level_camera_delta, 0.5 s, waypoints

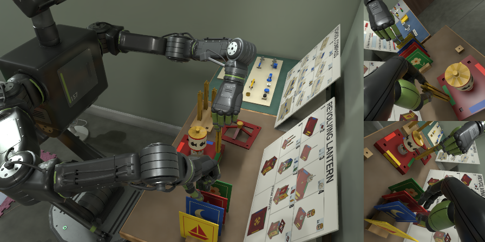R 33 589 427, 29 95 -12, 38 0 92, 14, tips 14 32 124, 23 62 125, 6 61 125, -10 40 66, -21 39 59. L 100 590 664, 0 100 0, 42 0 91, 3, tips 16 -34 124, 16 -59 126, 7 -45 63, -10 -43 56, -22 -41 51. Base. Camera 1540, -2 65 76, 100 2 0

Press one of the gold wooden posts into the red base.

R500499501500500500501t500500500i500500500m500500500r500500500l500500500 L480505465499495500497t502490498i502512496m500500501r500501500l501501500 B500500501
